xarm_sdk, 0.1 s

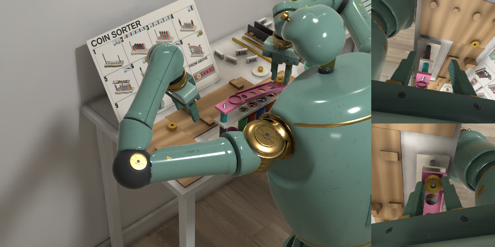R 372 -112 151, -1 0 -100, -94 -34 1, 29. L 373 250 210, 1 -34 -94, 100 0 0, 55. Base. Camera -605 1068 1241, 59 -49 -64, -64 -77 0
right.set_servo_cartesian([371.6, -112.0, 151.3, 179.6, 0.3, -70.0])
right.set_gripper_position(225)
left.set_servo_cartesian([373.0, 249.9, 210.4, 179.8, 19.7, 90.2])
left.set_gripper_position(424)
base.move(0.0, 0.0, 0.0)

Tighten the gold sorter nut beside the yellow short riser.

right.set_servo_cartesian([371.4, -112.4, 151.9, 179.5, 0.2, -69.7])
right.set_gripper_position(207)
left.set_servo_cartesian([373.0, 249.8, 210.6, 179.8, 19.7, 90.2])
base.move(0.1, 0.1, 0.0)
